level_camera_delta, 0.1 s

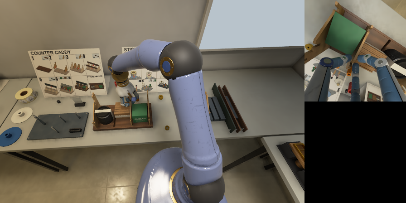R -126 612 458, 6 100 0, -100 6 -6, 16, tips 0 -18 146, 13 8 145, -12 8 146. Base. Camera 743, 0 80 60, 100 0 0

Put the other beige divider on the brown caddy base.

R507476501500500500508t500498501i504503502m495502501 B500500500
